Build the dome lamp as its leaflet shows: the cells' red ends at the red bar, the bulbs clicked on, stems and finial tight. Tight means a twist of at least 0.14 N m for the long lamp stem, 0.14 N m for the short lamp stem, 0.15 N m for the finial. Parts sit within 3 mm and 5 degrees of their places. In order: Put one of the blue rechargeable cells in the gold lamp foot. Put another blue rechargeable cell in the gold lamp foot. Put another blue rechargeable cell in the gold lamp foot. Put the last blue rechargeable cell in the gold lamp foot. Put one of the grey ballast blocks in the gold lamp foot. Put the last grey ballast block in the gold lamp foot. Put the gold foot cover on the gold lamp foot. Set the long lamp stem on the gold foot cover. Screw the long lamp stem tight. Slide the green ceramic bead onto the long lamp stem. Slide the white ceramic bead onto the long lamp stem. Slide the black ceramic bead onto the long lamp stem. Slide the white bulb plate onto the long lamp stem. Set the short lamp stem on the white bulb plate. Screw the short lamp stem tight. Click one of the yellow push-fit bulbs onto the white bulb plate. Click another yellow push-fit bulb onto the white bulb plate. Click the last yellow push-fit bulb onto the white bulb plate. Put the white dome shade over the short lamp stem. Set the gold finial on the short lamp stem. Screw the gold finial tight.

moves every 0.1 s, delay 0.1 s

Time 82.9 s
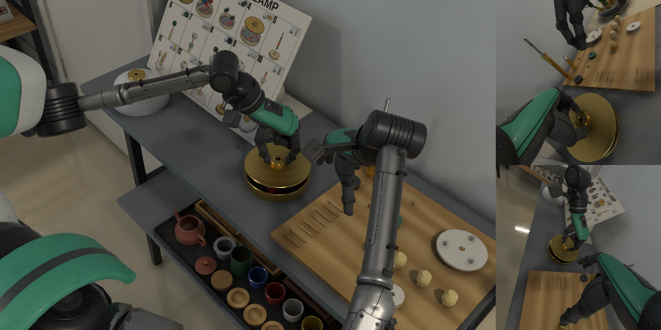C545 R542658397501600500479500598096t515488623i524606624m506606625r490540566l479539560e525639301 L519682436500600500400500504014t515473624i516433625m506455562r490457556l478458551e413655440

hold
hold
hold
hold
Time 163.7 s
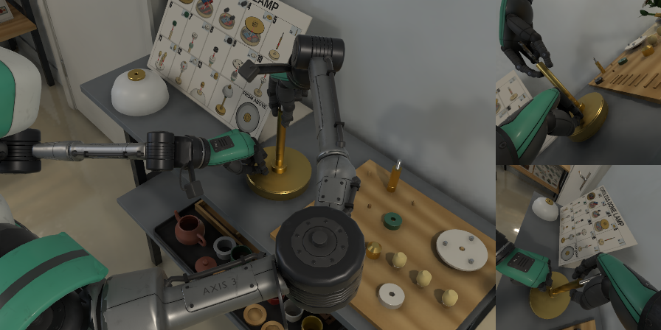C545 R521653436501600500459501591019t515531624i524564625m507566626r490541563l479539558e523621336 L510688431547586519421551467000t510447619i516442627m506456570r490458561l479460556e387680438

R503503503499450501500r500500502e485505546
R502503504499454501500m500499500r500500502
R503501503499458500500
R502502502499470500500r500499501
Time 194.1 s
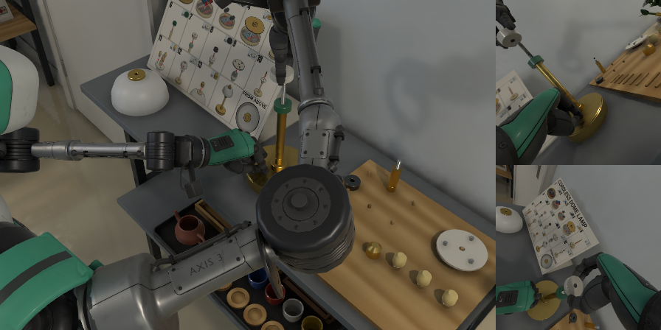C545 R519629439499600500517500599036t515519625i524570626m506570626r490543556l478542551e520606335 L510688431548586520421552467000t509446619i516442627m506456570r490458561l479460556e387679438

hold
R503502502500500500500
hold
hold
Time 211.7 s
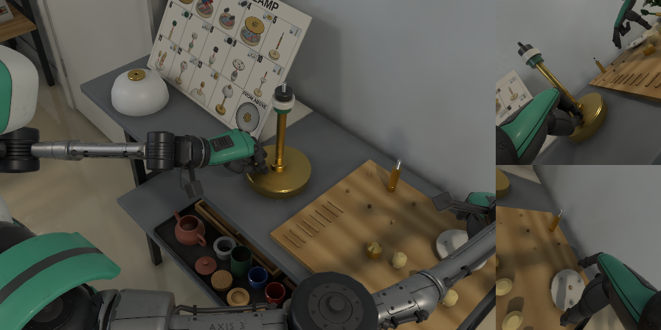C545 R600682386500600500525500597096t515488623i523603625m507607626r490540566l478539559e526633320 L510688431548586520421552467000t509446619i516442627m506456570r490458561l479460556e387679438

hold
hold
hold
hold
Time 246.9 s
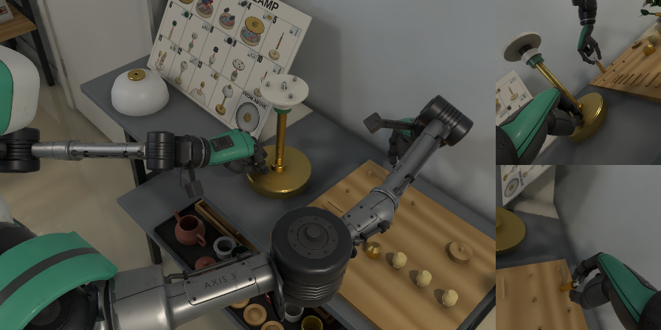C545 R577677425501600499508501600017t515531625i524561626m506565625r490540566l478539560e522631340 L510688431548586520421552467000t509446619i516442627m506456570r490458561l479460556e387679438

R501513502t500505500i500494500m500496500
Rt500505500i500493500m500495501
Rt500501499i500498499m500499500
Rt500507497i499496498m500497498r500500499l500500499
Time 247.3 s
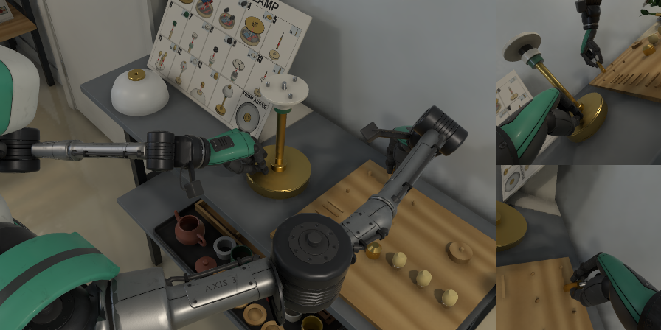C545 R577679425501600499508501600011t515533625i525556626m506561626r490540566l478539560e522632340 L510688431548586520421552467000t509446619i516442627m506456570r490458561l479460556e387679438

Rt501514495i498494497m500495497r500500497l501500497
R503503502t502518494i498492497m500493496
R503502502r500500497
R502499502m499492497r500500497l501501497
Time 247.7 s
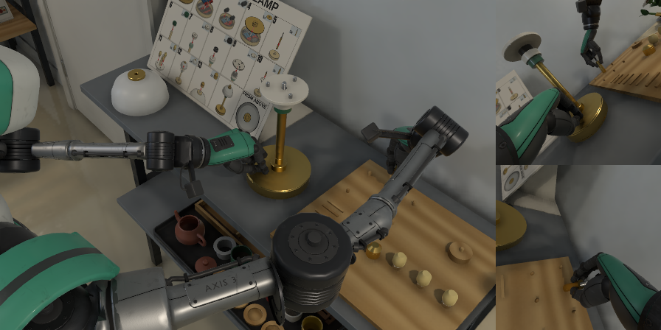C545 R577680425501600499508501600009t515535624i524555625m506561625r490540563l479539557e522632340 L510688432548586520421552467000t509446619i516442627m506456570r490458561l479460556e387679438

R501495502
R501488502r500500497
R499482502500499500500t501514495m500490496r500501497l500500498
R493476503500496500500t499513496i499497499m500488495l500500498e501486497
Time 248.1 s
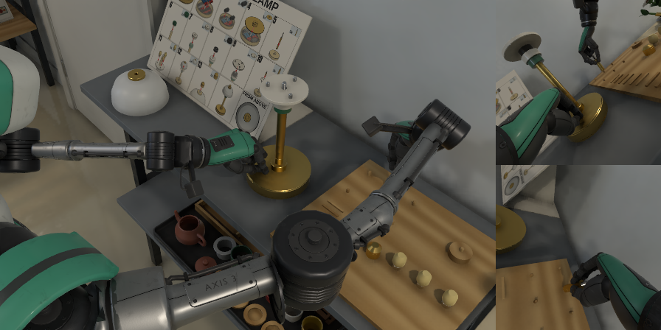C545 R577675425501600500508500600004t517538623i523551624m505563626r490540560l479540554e522631340 L510688432548586520421552467000t509446619i516442627m506456570r490458561l479460556e387679438

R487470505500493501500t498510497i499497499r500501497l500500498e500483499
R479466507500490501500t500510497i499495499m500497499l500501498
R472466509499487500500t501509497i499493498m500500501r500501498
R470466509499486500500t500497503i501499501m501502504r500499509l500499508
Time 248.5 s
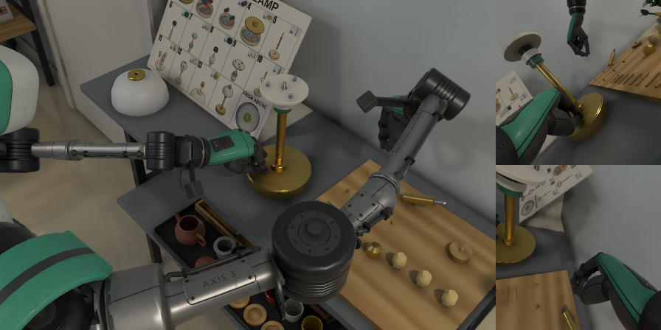C545 R567659427501600500493500600000t515544622i523552625m505553622r490541557l479541552e523623338 L510688431548586520421552467000t509446619i516442627m506456570r490458561l479460556e387679438

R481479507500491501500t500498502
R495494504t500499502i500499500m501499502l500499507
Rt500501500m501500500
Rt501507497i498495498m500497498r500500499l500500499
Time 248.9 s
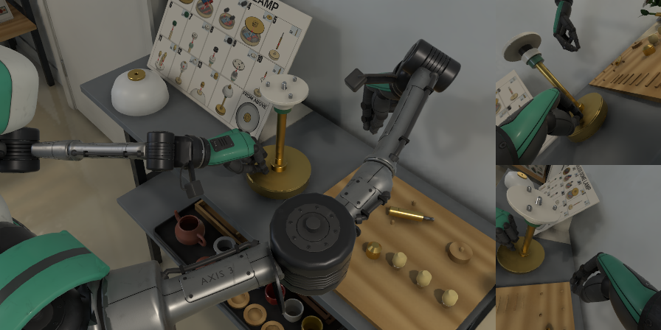C545 R561653428501600500485500599000t515541625i524551625m507553625r490540566l479539560e522621339 L510688431548586520421552467000t509446619i516442627m506456570r490458561l479460556e387679438

R502502502500500500500t501514495i498492497m499494497r500500497l501500497
Rt502515494i498492497m499493497
Rt501505499i499496499m500498500r500500497l501501497
Rt501501500i499498500m501500500r500500497l500500498
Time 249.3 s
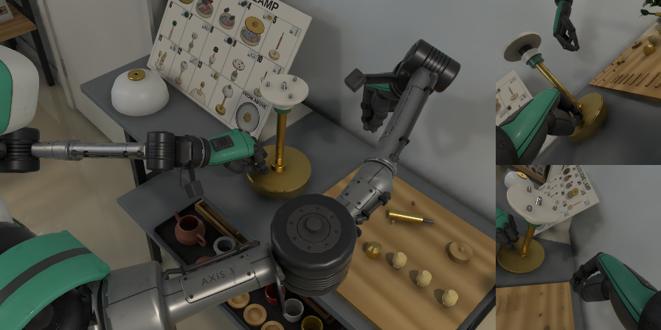C545 R561652428501600500485500599000t515544623i524550625m506552624r490540563l479539557e522621338 L510688431548586520421552467000t509446619i516442627m506456570r490458561l479460556e387679438

R503503502m500500499l500500498
R505505500499501500500t500499500i500501500m500502500
R507509497499502500500t500490501i501510501m500510501r500500502l500500502
R512517491500505501500t500482500i501518500m500516501r500501504l500500504
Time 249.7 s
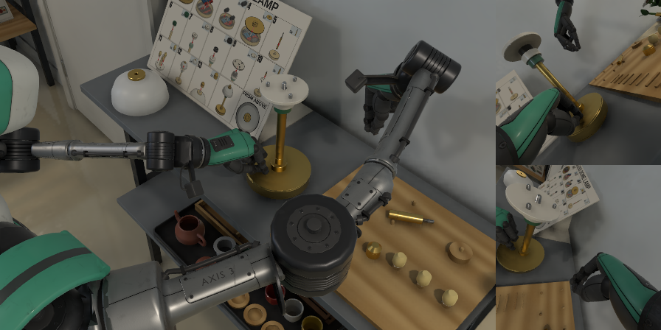C545 R562653428501600500486500599000t515542624i524550626m506554625r490540561l479540555e522621338 L510688432548586520421552467000t509446619i516442627m506456570r490458561l479460556e387679438

R518524486500508501500t501482500i501519501m500516501r500500504
R523530481500510501500i500515499
R525535478500512500500t500494500i499508499r500500502l500500501
R526536476500513500500i499503499
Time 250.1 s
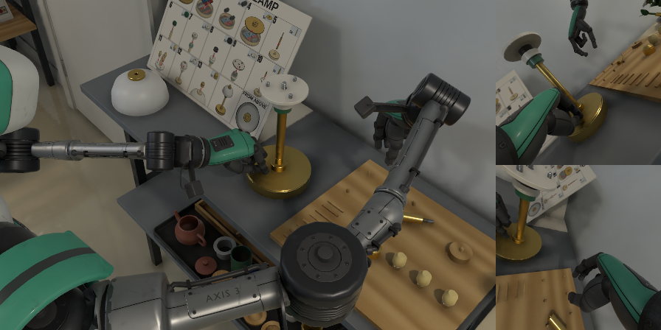C545 R571666419501600500501500600033t515523624i524570626m507571626r491540565l479540559e525627328 L510688432548586520421552467000t509446619i516442627m506456570r490458561l479460556e387679438

R526536476500513501500
R525534478500512501500e502508483
R522531481500510500500
R517523486500508500500
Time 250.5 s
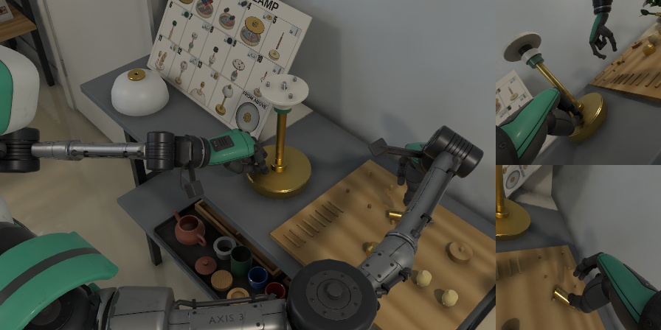C545 R580678409500600500517500598034t515522625i524571626m507571626r491540566l479539559e526631322 L510688431548586520421552467000t509446619i516442627m506456570r490458561l479460556e387679438

R512516491499505500500
R507509496499502500500
hold
hold
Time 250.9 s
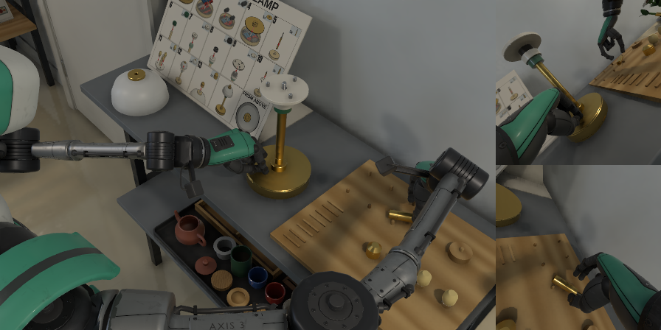C545 R583683405500600500524500597034t515522625i524571626m507571626r491540566l479539559e527633319 L510688432548586520421552467000t509446619i516442627m506456570r490458561l479460556e387679438

hold
hold
hold
hold
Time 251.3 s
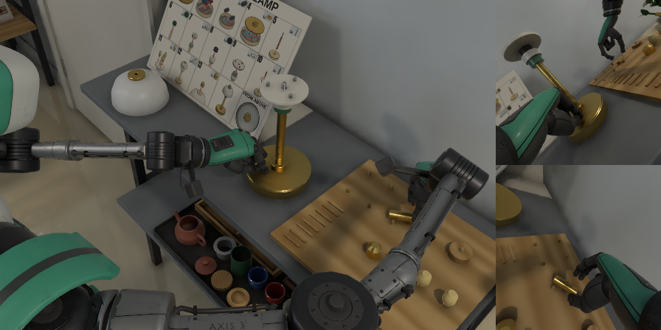C545 R583683405500600500524500597034t515522625i524571626m507571626r491540566l479539559e527633319 L510688432548586520421552467000t509446619i516442627m506456570r490458561l479460556e387679438

hold
hold
R502503502
hold
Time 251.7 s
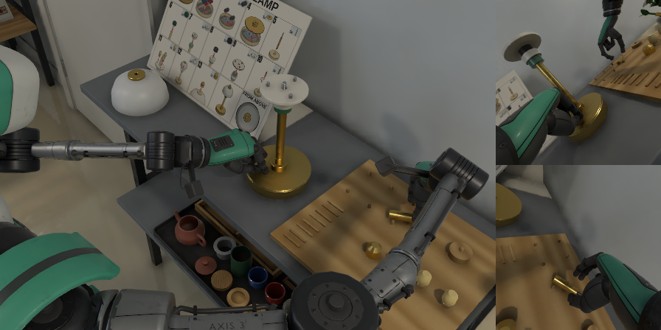C545 R583683405500600500524500597034t515522625i524571626m507571626r491540566l479539559e527633319 L510688431548586520421552467000t509446619i516442627m506456570r490458561l479460556e387679438

hold
R501505501500501500500
R501509500
R502513500
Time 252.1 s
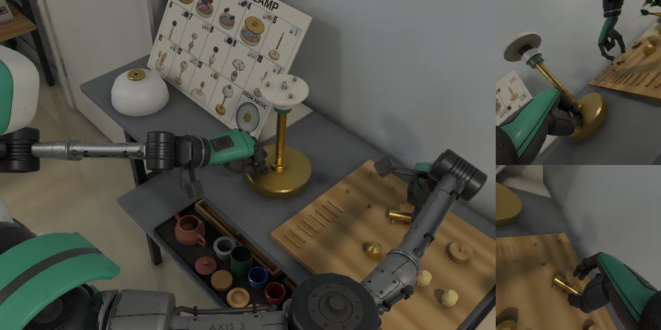C545 R583684405500600500524500597034t515522625i524571626m507571626r491540566l479539559e527633319 L510688432548586520421552467000t509446619i516442627m506456570r490458561l479460556e387679438

R502514501
R502512502
R502509502
hold
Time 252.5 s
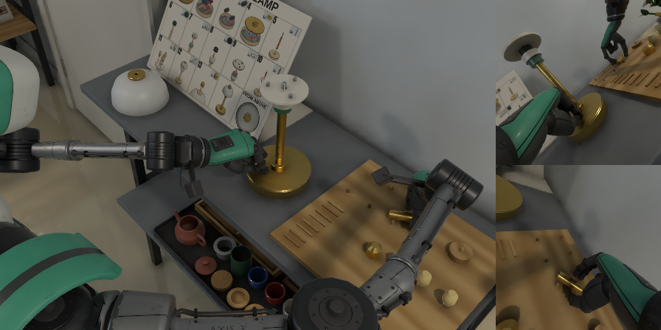C545 R583689405500600500524500597034t515522625i524571626m507571626r491540566l479539559e526635319 L510688432548586520421552467000t509446619i516442627m506456570r490458561l479460556e387679438

R502503501
hold
hold
Rt500504500i500496500m500496500
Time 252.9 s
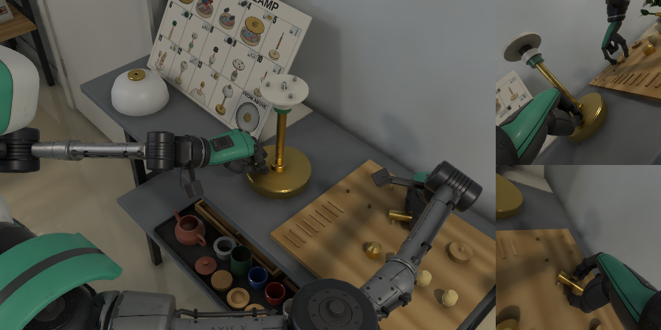C545 R583689405500600500524500597034t515522625i524571626m507571626r491540566l479539559e526635318 L510688431548586520421552467000t509446619i516442627m506456570r490458561l479460556e387679438

Rt500506500i500494500m500494500
Rt500506500i500494500m500494500
Rt500506500i500494500m500494500
Rt500505500i500494500m500494500
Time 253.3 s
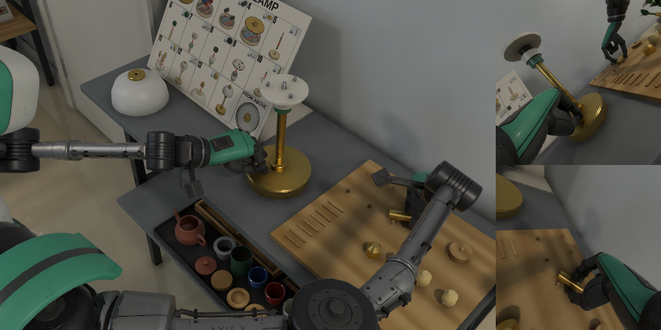C545 R583689405500600500524500597022t515528625i524565626m507565626r491540566l479539559e526635318 L510688431548586520421552467000t509446619i516442627m506456570r490458561l479460556e387679438

Rt500505500i500494500m500494500
Rt500505500i500494500m500494500
Rt500504499i500497499m500497499
Rt501511496i499495498m499495497r499500498l500500499
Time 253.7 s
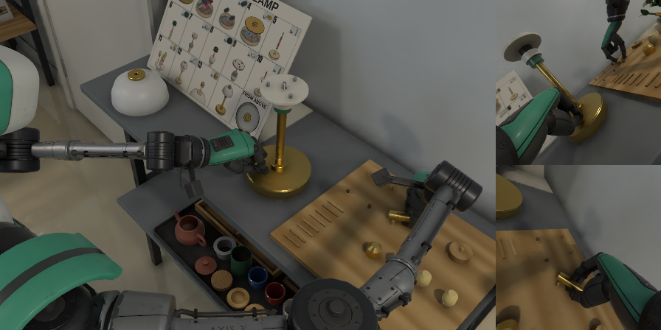C545 R583689405500600500524500597015t515530625i524560626m507560627r491540566l479539559e527635318 L510688432548586520421552467000t509446619i516442627m506456570r490458561l479460556e387679438

Rt502519493i498492496m499492495r500500497l500500497
Rt502521492i498490496m499491495l501500497
Rm499490496r500500497
R502502502r500500497l501501498
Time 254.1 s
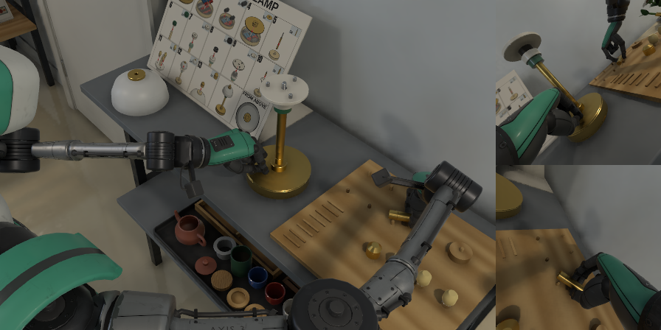C545 R583689405500600500524500597013t515533624i523560625m506560625r490540563l479540557e526635318 L510688431548586520421552467000t509446619i516442627m506456570r490458561l479460556e387679438

Rl500500498
Rr500500497l500500498
Rr500500497l500500498
hold
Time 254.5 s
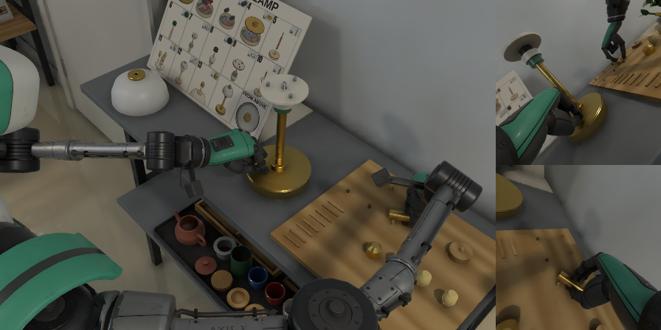C545 R583689405500600500524500597013t515532624i523560625m505560625r490540560l479540554e526635318 L510688431548586520421552467000t509446619i516442627m506456570r490458561l479460556e387679438

Rr500501497l500501498
hold
hold
R502499502r499501499l500501499
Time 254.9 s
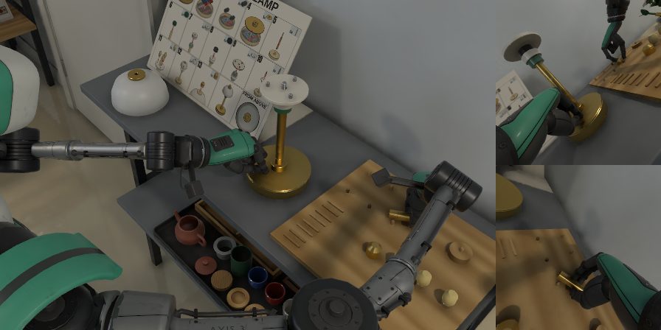C545 R583689405500600500524500597012t515533624i523560625m505560625r491541557l479541552e526635318 L510688432548586520421552467000t509446619i516442627m506456570r490458561l479460556e387679438

R501494502
R499486503501499499500
R497480504501498497500t501519494r500502499
R491475506501497493500
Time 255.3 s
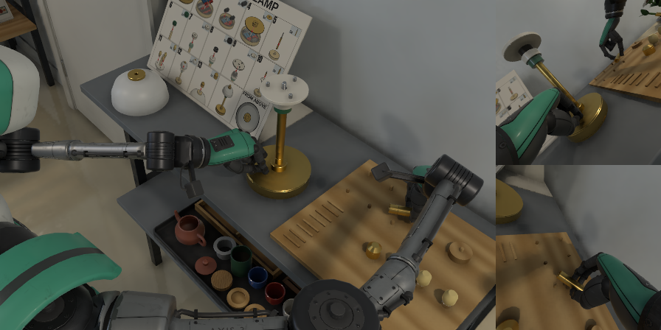C545 R583684405502600501523499597013t515532624i523560625m505560625r490542556l478542551e527634317 L510688431548586520421552467000t509446619i516442627m506456570r490458561l479460556e387679438

R486472509502495490500
R480472511503493487500e499487481
R478473512503492485500
R476473513503492484500
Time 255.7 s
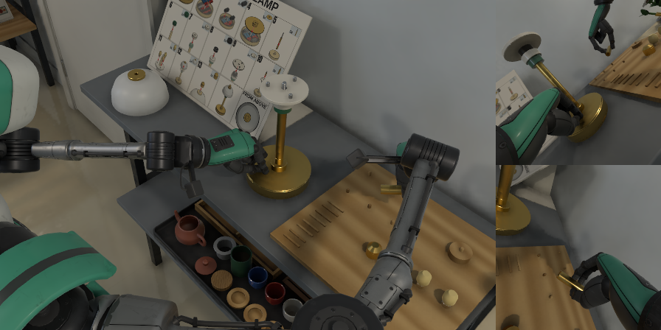C545 R575671409519598505514492599013t515532624i523560625m505560626r490543556l478542551e527629310 L510688432548586520421551467000t509446619i516442627m506456570r490458561l479460556e387679438

R476474513503492484500
R477473513504492484500
R478474513504492484500
R478474513503492484500
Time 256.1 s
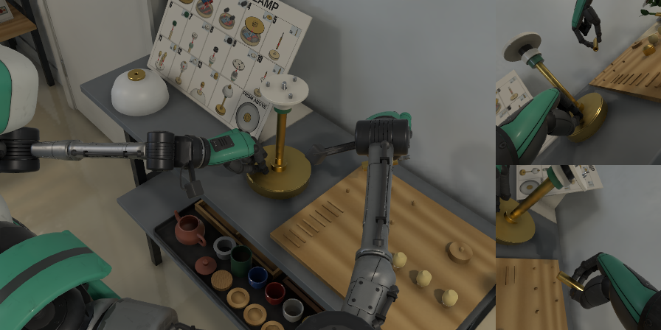C545 R565658414542589515500484599013t515532624i523560625m505560626r490543556l478542551e526626304 L510688432548586520421552467000t509446619i516442627m506456570r490458561l479460556e387679438

R477474513503492484500
R477474513503492484500
R478475513503492484500
R478474513503491484500e499492498
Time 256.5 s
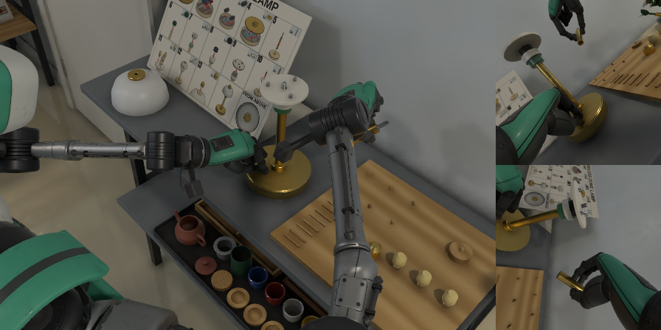C545 R554644420563573526481481596013t515532624i523560625m505560626r490543556l478542551e525624302 L510688432548586520421552467000t509446619i516442627m506456570r490458561l479460556e387679438

R478474513503491484500
R478475513504492484500
R479476513504492484500
R479476513503492484500
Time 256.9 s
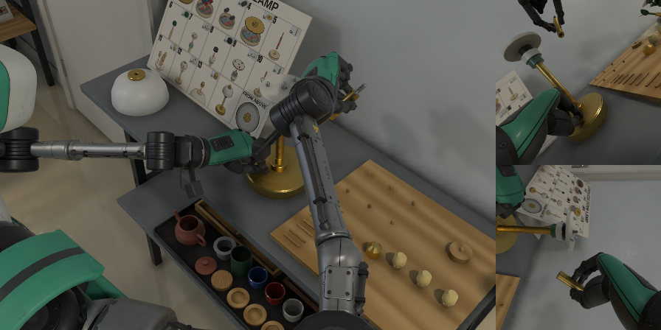C545 R544632424574556537467482593013t515532624i523560625m505560626r490543556l478542551e525622302 L510688431548586520421552467000t509446619i516442627m506456570r490458561l479460556e387678438

R479477513503492484500
R479480513504492484500
R479485513504492484500
R479491513503492483500
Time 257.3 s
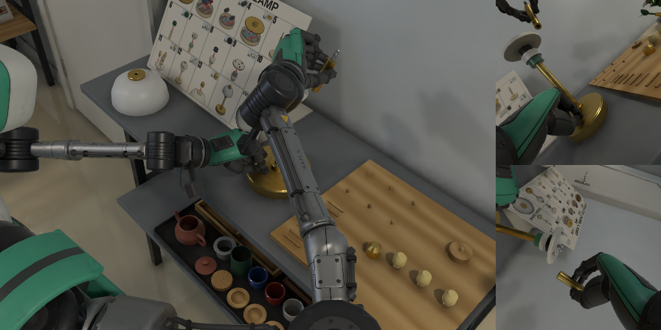C545 R534621429580534549452487587013t515532624i523560625m505560626r490543556l478542551e525621305 L510688432548586520421552467000t509446619i516442627m506456570r490458561l479460556e387678438

R480496513503492483500
R481500513503492484500
R482504512503492485500e501503505
R486509510503494488500
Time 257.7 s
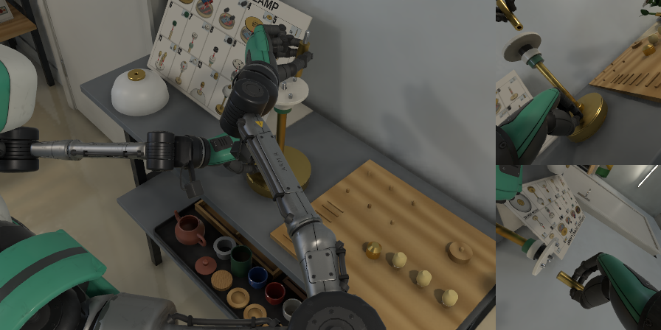C545 R525618434580511560440497580013t515532624i523560625m505560626r490543556l478542551e526622307 L510688432548586520421552467000t509446619i516442627m506456570r490458561l479460556e387678438

R490512508502495492500
R496511506501497495500t500520493i498489496m500490495
R500509504
R502506502
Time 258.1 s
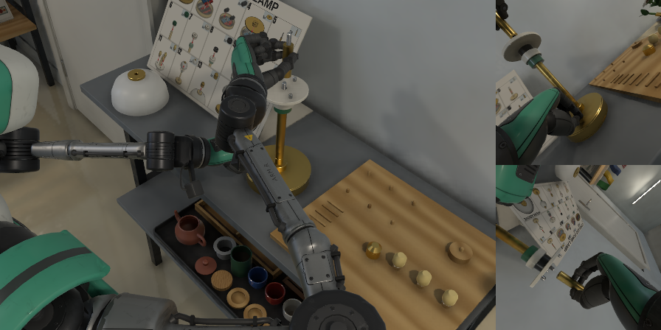C545 R520622437577500564436502577012t514532624i523560625m506560625r490543556l478542551e526625309 L510688432548586520421552467000t509446619i516442627m506456570r490458561l479460556e387679438

hold
R503502502
hold
hold
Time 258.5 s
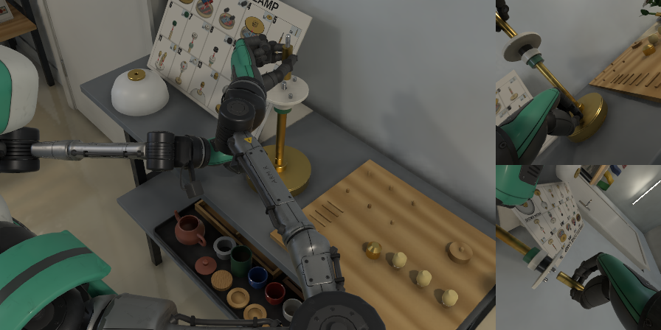C545 R520622437577500564436502577012t514532624i523560625m506560625r490543556l478542551e526625309 L510688432548586520421552467000t509446619i516442627m506456570r490458561l479460556e387679438

hold
hold
hold
hold
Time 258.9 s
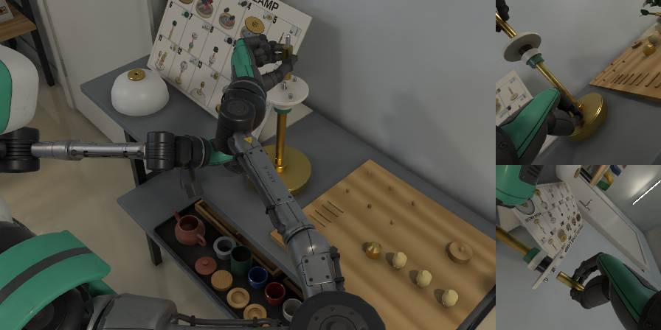C545 R520622437577500564436502577012t514532624i523560625m506560625r490543556l478542551e526625309 L510688432548586520421552467000t509446619i516442627m506456570r490458561l479460556e387679438

hold
R503501503
hold
R503502502
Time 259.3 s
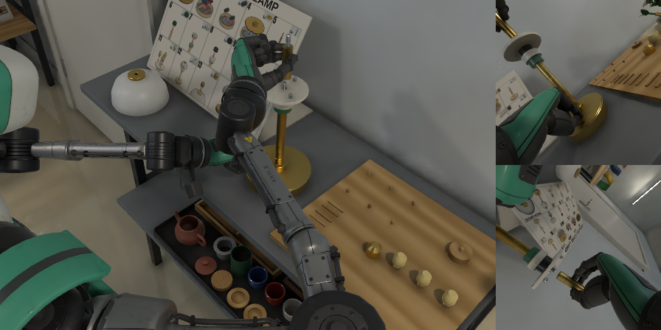C545 R520622437577500564436502577012t514532624i523560625m506560625r490543556l478542551e526625309 L510688432548586520421552467000t509446619i516442627m506456570r490458561l479460556e387679438

hold
hold
R501503501501500500500
R501504500502500501500
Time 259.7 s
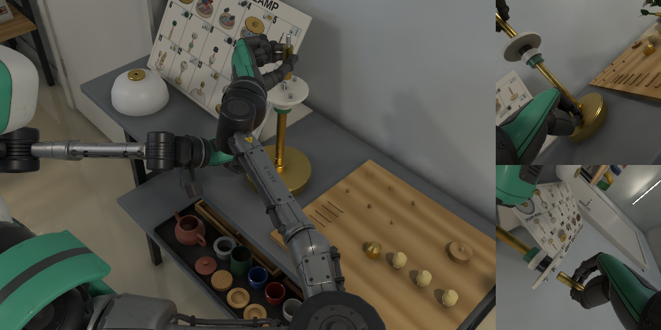C545 R520622437577500564436502577012t514532624i523560625m506560625r490543556l478542551e526625309 L510688432548586520421552467000t509446619i516442627m506456570r490458561l479460556e387679438

R501505501502500501500
R502506502
R502508502
R503508502
